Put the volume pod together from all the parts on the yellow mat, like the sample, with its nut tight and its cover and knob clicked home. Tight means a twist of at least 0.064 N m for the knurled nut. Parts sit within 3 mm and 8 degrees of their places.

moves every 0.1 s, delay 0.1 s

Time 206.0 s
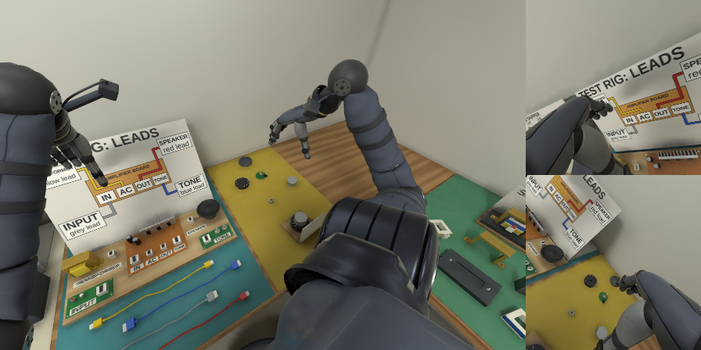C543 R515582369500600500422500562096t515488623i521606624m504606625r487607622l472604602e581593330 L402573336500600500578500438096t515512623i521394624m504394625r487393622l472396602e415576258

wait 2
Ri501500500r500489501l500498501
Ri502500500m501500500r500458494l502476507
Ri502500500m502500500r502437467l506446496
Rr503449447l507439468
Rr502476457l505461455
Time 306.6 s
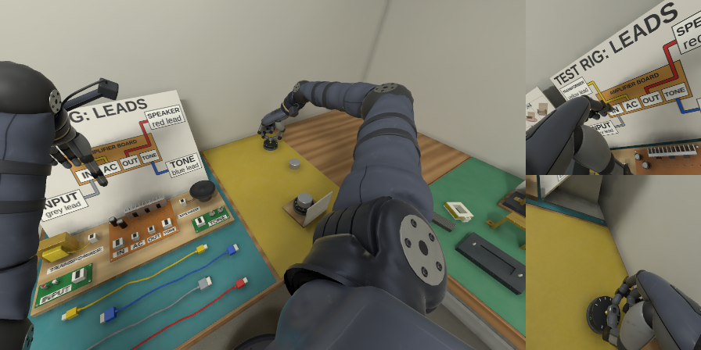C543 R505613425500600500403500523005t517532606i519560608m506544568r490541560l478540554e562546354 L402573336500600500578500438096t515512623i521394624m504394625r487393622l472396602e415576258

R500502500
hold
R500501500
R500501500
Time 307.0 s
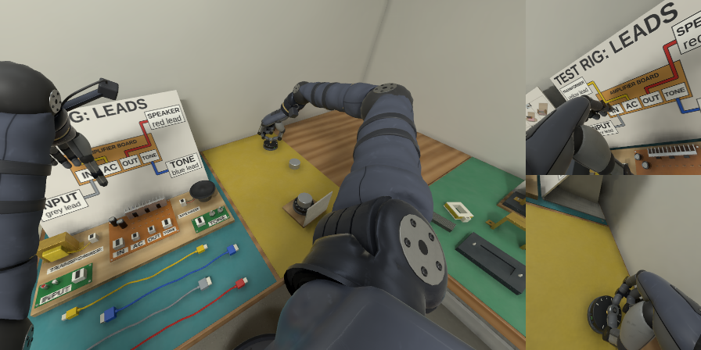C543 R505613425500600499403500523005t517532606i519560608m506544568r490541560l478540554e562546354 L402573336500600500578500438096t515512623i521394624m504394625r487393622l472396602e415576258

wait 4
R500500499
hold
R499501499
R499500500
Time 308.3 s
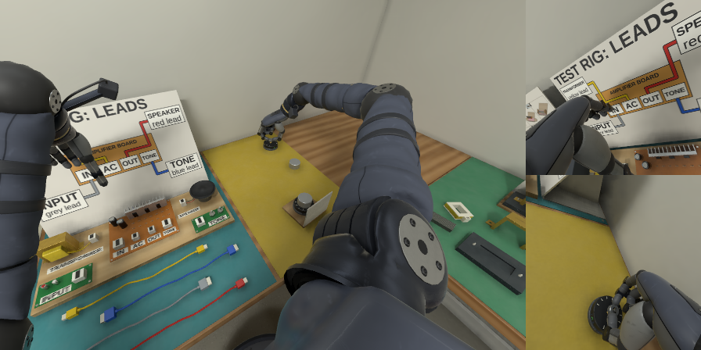C543 R505614425500600500403500523005t517532606i519560608m506544568r490541560l478540554e562546354 L402573336500600500578500438096t515512623i521394624m504394625r487393622l472396602e415576259

R500501499
hold
R499501500
hold
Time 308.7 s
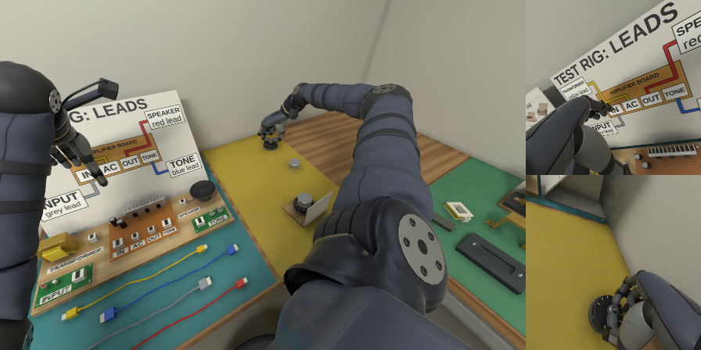C543 R505614425500600499403500523005t517532606i519560608m506544568r490541560l478540554e562547354 L402573336500600500578500438096t515512623i521394624m504394625r487393622l472396602e415576259

R500500500
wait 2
R500500500
R500501500
hold
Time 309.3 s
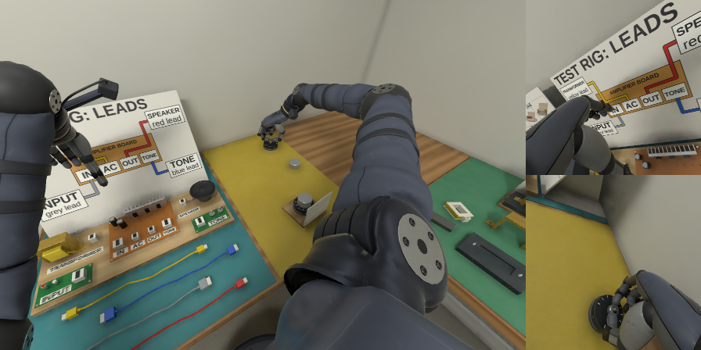C543 R505615425500600499403500523005t517532606i519560608m506544568r490541560l478540554e562547355 L402573336500600500578500438096t515512623i521394624m504394625r487393622l472396602e415576259

hold
R500500500
hold
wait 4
R500500499
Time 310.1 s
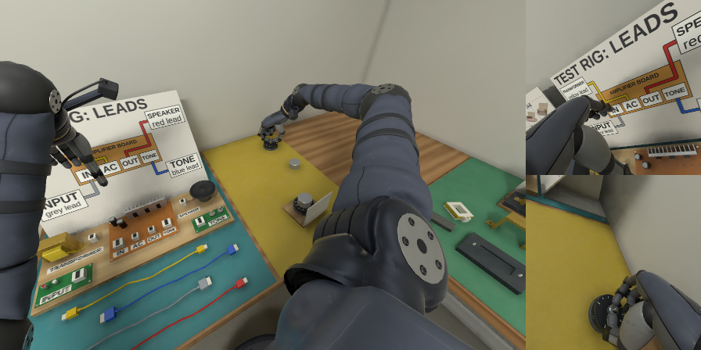C543 R505615426500600500403500523005t517532606i519560608m506544568r490541560l478540554e561547355 L402573336500600500578500438096t515512623i521394624m504394625r487393622l472396602e415576259

hold
R500500499
R499501499
hold
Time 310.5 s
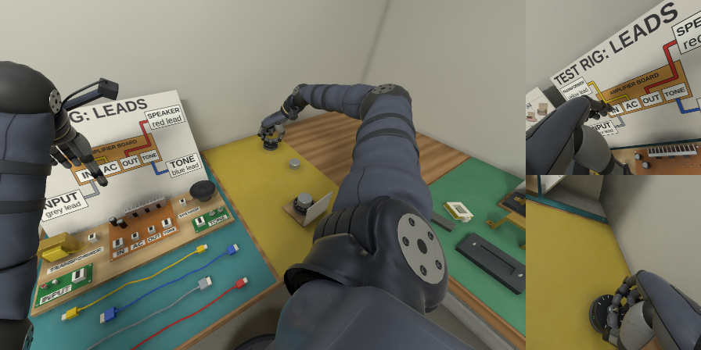C543 R505615425500600500403500523005t517532606i519560608m506544568r490541560l478540554e562547355 L402573336500600500578500438096t515512623i521394624m504394625r487393622l472396602e415576259

hold
R500500500
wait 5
Rt500504499m500500501r500500501
Rt500500499i500503500m500500502r500500502l500500502
Rt500498500i501505500m500500503r500500503
Rt497498500i503504500m500500503l500500502
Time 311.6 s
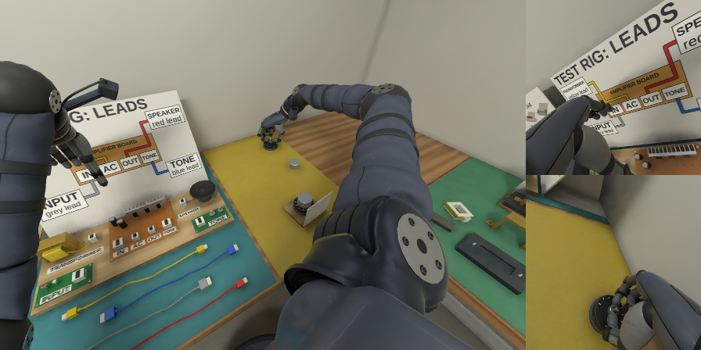C543 R505615425500600500403500523006t517532606i519563608m506544570r490541562l478540556e561547355 L402573336500600500578500438096t515512623i521394624m504394625r487393622l472396602e415576259

Rt493499500i507500500m500500503r500500502l500500502
Rt490501500i510497500r500500502
Rt491502500i508496500m500500502l501500502
Rt495504500i503495500r500500502
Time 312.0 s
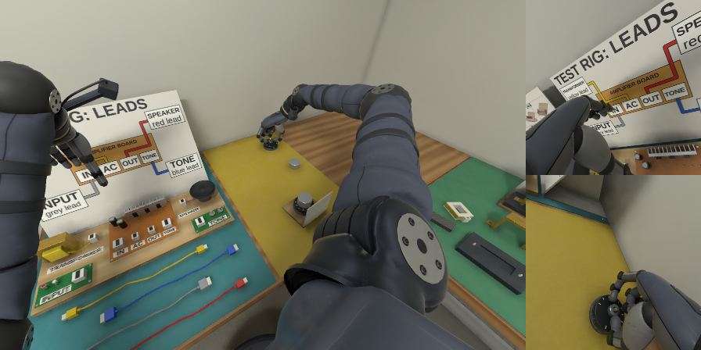C543 R505615425500600500403500523007t508531606i528563608m506544573r490541564l478540558e562547355 L402573336500600500578500438096t515512623i521394624m504394625r487393622l472396602e415576259

Rt501506500i498494499
Rt505507499i496492498m500501501
Rt506505499i496494498l500500501
hold
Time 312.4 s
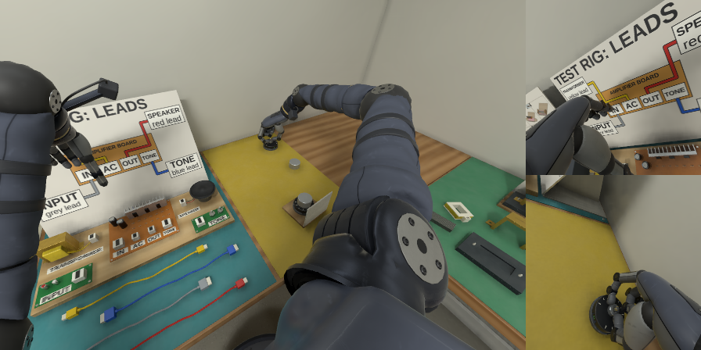C543 R505615425500600500403500523000t507536606i527556608m506544574r490541565l479540559e561547355 L402573336500600500578500438096t515512623i521394624m504394625r487393622l472396602e415576258

Ri497497498m500500501
Rt505503498i496498498r500500501
Rt507503498i496498498
Rt507503498i495498498
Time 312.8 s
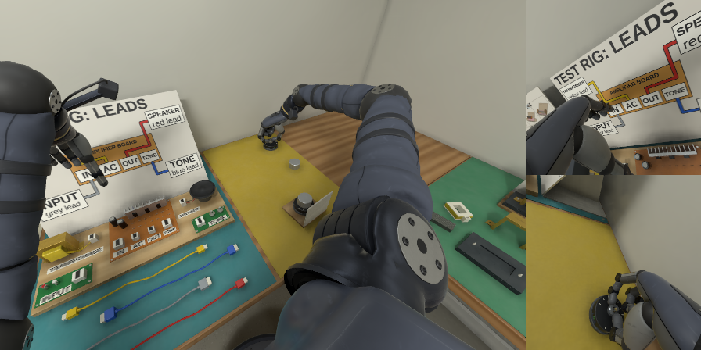C543 R505615425500600499403500523001t509535607i525558609m506544575r490541566l479540560e561547355 L402573336500600500578500438096t515512623i521394624m504394625r487393622l472396602e415576259

Rt507503498i495497498
Rt507503498
hold
Rt503498500i498500500
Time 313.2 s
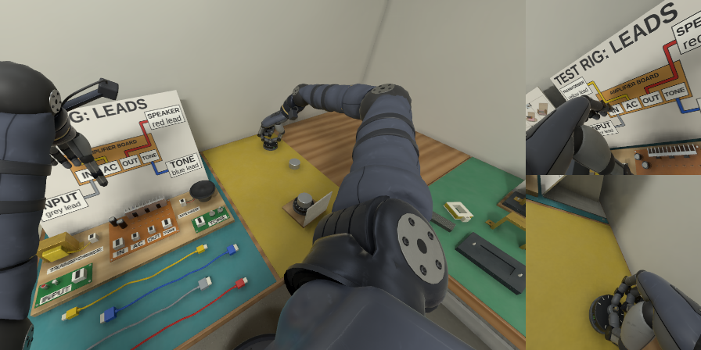C543 R505615425500600500403500523004t516534607i519560609m506544575r490541566l479540560e561547355 L402573336500600500578500438096t515512623i521394624m504394625r487393622l472396602e415576258

Rt503498499i499503499
Rt502497499i499505499
Rt499498500i501504500
Rt494499500i505501500
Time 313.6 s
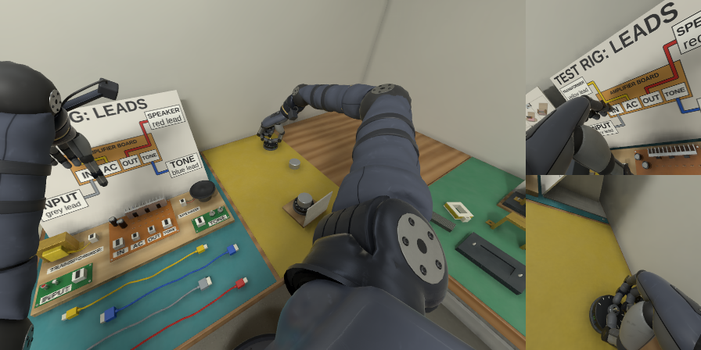C543 R505615425500600499403500523009t518531606i518565608m506544575r490541566l479540560e561547355 L402573336500600500578500438096t515512623i521394624m504394625r487393622l472396602e415576258

Rt490501500i510498500
Rt488502500i510495500
Rt492503500i506495500
Rt499505500i501494499
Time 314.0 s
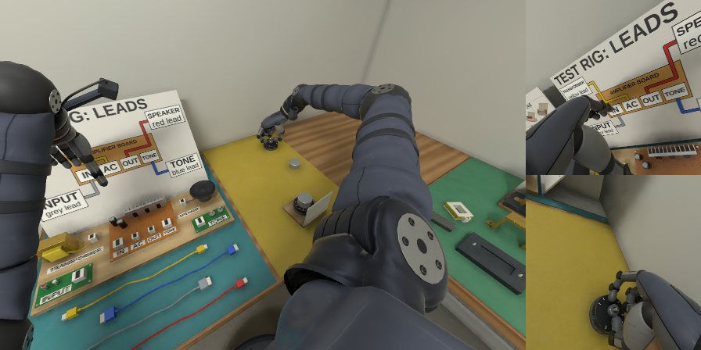C543 R505615425500600500403500523006t507532606i529562609m506544575r490541566l479540560e561547355 L402573336500600500578500438096t515512623i521394624m504394625r487393622l472396602e415576259

Rt504507499i497493498
Rt506507499i496493498
Rt505504499
Ri497497499
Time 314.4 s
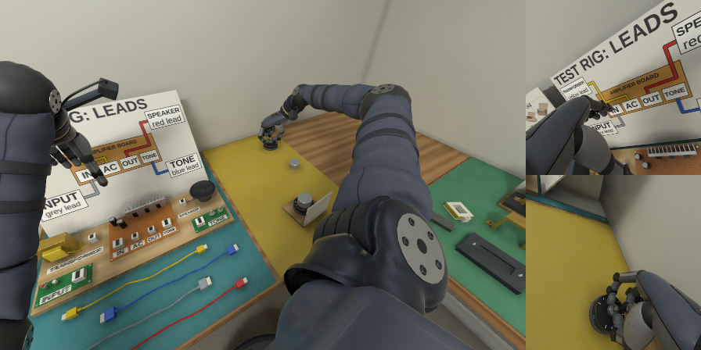C543 R505615425500600500403500523000t507536606i527556608m506544575r490541566l479540560e561547355 L402573336500600500578500438096t515512623i521394624m504394625r487393622l472396602e415576258

Rt505503498i496498498
Rt506503498i495498498
Rt507503498i495498498
Rt508503498i496497498
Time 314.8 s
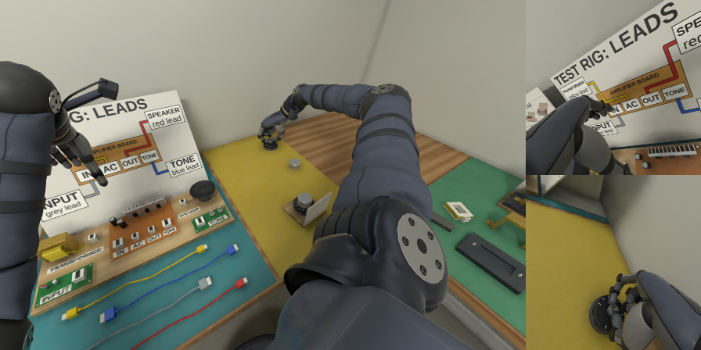C543 R505615425500600500403500523001t510535607i524559609m506544575r490541566l479540560e561547355 L402573336500600500578500438096t515512623i521394624m504394625r487393622l472396602e415576259

Rt507503498i496496498
Rt506503498
Rt505504498
Rt503498499i499502499
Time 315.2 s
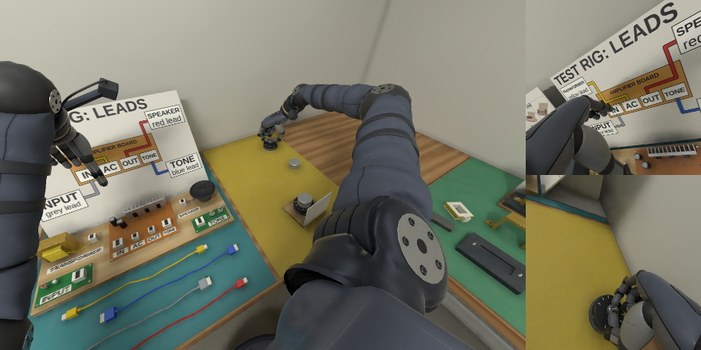C543 R505615425500600500403500523004t516533607i519560609m506544575r490541566l479540560e561547355 L402573336500600500578500438096t515512623i521394624m504394625r487393622l472396602e415576259

Rt502497499i499505499
Ri500505500
Rt496498500i503503500
Rt491500500i508499500
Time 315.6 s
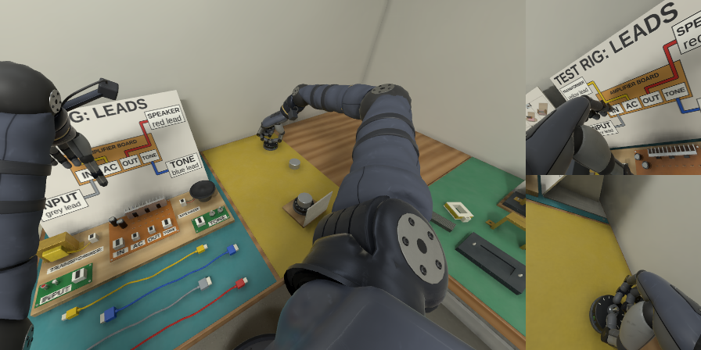C543 R505615425500600499403500523009t518530606i518565608m506544575r490541566l479540560e561547355 L402573336500600500578500438096t515512623i521394624m504394625r487393622l472396602e415576259

Rt488502500i511496500
Rt491504500i508495500
Rt496505500i503495500
Rt502506500i498493499
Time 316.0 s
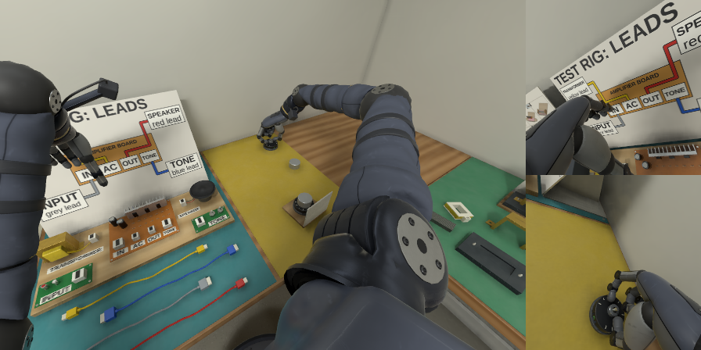C543 R505615425500600499403500523005t506533606i529561608m506544575r490541566l479540560e561547355 L402573336500600500578500438096t515512623i521394624m504394625r487393622l472396602e415576259

Rt505507499i496493498
Rt505505499i496495498
Rt505503499
Ri496497498
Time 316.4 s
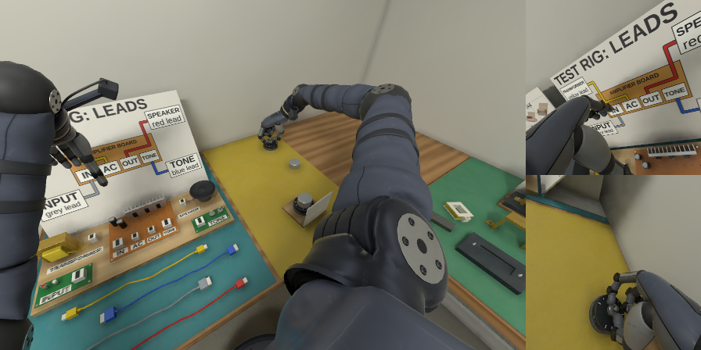C543 R505615425500600500403500523000t507536606i527557608m506544575r490541566l479540560e561547355 L402573336500600500578500438096t515512623i521394624m504394625r487393622l472396602e415576259

Rt506502498i496497498
Rt507503498i496498498
Rt507503498i496497498
Rt507503498i496497498
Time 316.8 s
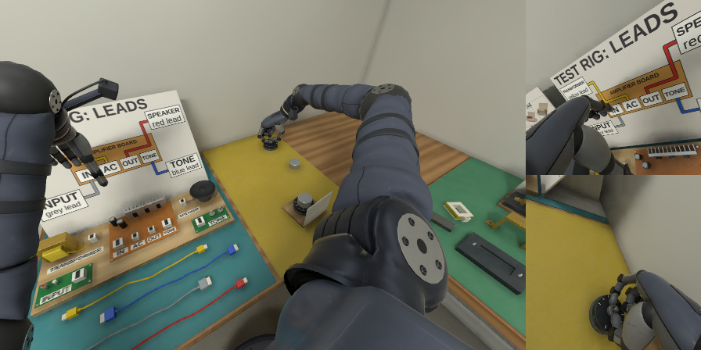C543 R505615425500600500403500523002t512534607i523559609m506544575r490541566l479540560e561547355 L402573336500600500578500438096t515512623i521394624m504394625r487393622l472396602e415576259

Rt507503498i496496498
hold
Rt503498499i498500499
Rt502498499i499504499
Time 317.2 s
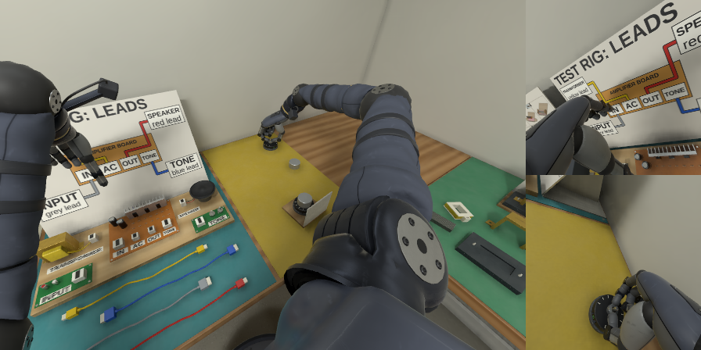C543 R505615425500600500403500523004t517533607i518560609m506544575r490541566l479540560e561547355 L402573336500600500578500438096t515512623i521394624m504394625r487393622l472396602e415576258

Rt502497499i500505499
Rt498498500i502504500
Rt493499500i507501500
Rt489501500i510497500
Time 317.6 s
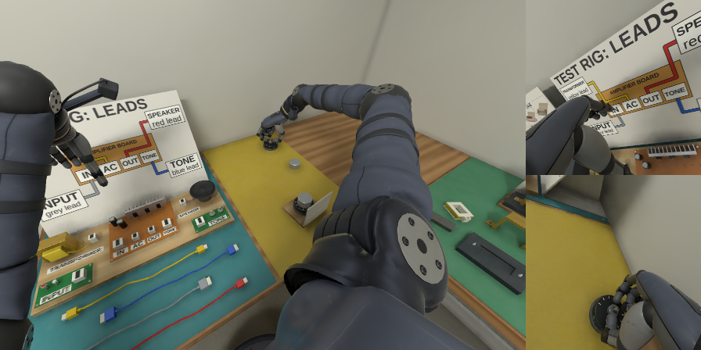C543 R505615425500600499403500523009t517530606i519565608m506544575r490541566l479540560e561547355 L402573336500600500578500438096t515512623i521394624m504394625r487393622l472396602e415576258

Rt489503500i510495500
Rt494504500i505495500
Rt500506500i500494499
Rt504507499i496493498
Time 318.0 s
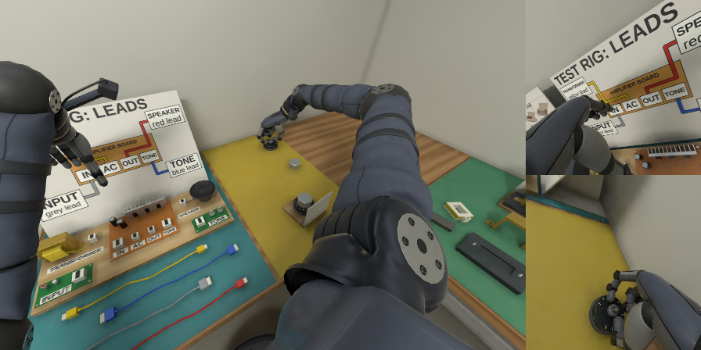C543 R505615425500600500403500523004t505533606i530560608m506544575r490541566l479540560e561547355 L402573336500600500578500438096t515512623i521394624m504394625r487393622l472396602e415576259

Rt505507499i496493498
Rt505504499i497496499
Rt505503499i497497499
Rt506502498i496498498
